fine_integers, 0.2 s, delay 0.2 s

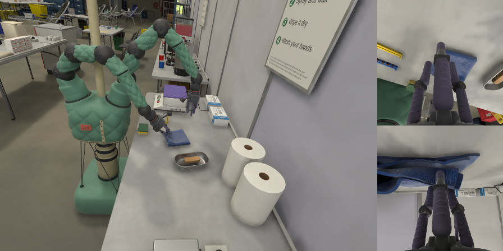R 159 471 48, -23 63 -74, -69 -65 -33, 28. L 50 620 154, 0 0 -100, 49 87 0, 38. Camera 1212 427 759, -84 14 -52, 8 99 14
15864,47087,4823,-23609,8635,6212,2818,4992,61971,15384,8024,30331,8,3807

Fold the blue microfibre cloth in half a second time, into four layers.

15775,47077,4876,-23561,8594,6192,44,4992,61975,15388,8024,30331,9,3806
